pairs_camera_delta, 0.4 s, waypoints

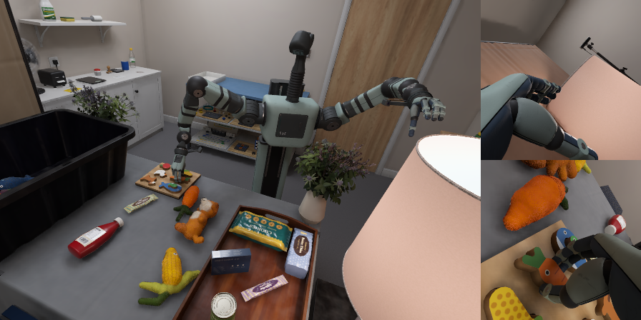R -294 90 1214, -9 86 51, -16 49 -86, 25, tips 13 20 104, 20 59 105, 6 57 105, -8 36 47. L 497 -95 684, -32 90 -29, 15 35 93, 81, tips 13 10 103, 18 -89 104, 3 -89 105, -11 -90 102. Base. Camera 758, 9 -86 -51

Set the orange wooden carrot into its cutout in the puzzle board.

R: position x=+0 y=+5 z=+2 grip=-14 thumb thumb_x=+1 thumb_y=+13 thumb_z=-3 index index_x=-1 index_y=-7 index_z=-2 middle middle_x=+0 middle_y=-6 middle_z=-2 ring ring_x=+0 ring_y=+0 ring_z=+0 | L: position x=+0 y=+0 z=+0 | base forward=+0 left=+0 turn_left=+0.0
